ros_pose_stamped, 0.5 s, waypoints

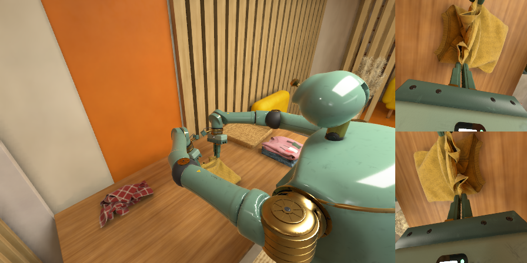R 607 -88 848, -23 27 -94, 97 0 -24, 5. L 606 52 848, -24 -26 -94, -97 0 24, 6. Base. Camera 37 504 1477, 67 -55 -50, -66 -75 -6
right_pose: {position: {x: 0.6069, y: -0.0885, z: 0.8478}, orientation: {x: -0.706, y: -0.685, z: -0.009, w: 0.179}}
right_gripper: {position: 0.0051}
left_pose: {position: {x: 0.6065, y: 0.0515, z: 0.8479}, orientation: {x: 0.706, y: -0.685, z: 0.007, w: 0.179}}
left_gripper: {position: 0.0056}
base: {forward: 0.0000, left: 0.0000, turn_left: 0.000}

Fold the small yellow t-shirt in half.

right_pose: {position: {x: 0.6222, y: -0.0889, z: 0.8159}, orientation: {x: -0.706, y: -0.683, z: 0.003, w: 0.189}}
right_gripper: {position: 0.0069}
left_pose: {position: {x: 0.6213, y: 0.0525, z: 0.8152}, orientation: {x: 0.706, y: -0.683, z: -0.004, w: 0.186}}
left_gripper: {position: 0.0071}
base: {forward: 0.0000, left: -0.0006, turn_left: 0.000}
